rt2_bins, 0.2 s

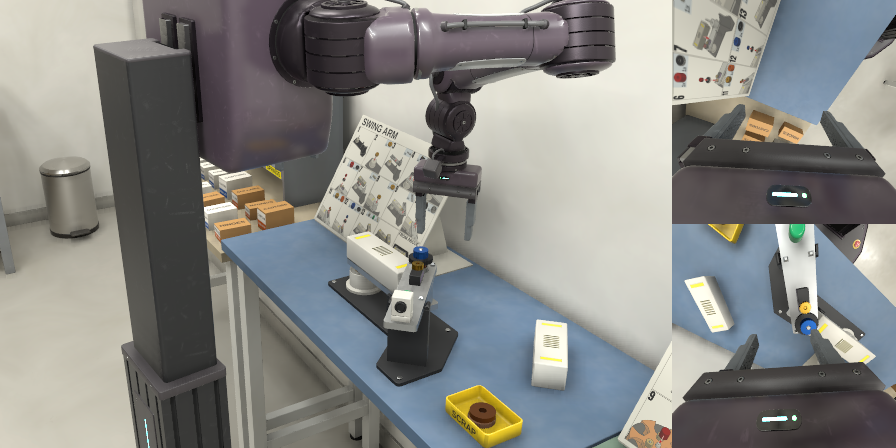R 384 -97 228, 1 0 -100, -55 83 0, 75. L 417 448 208, 0 0 -100, -97 -24 0, 110. Base. Camera -475 -977 772, 53 75 -40, 82 -58 -1

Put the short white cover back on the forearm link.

0 144 96 117 128 128 131 75 128 128 128 128 128 128 0 128 128 128
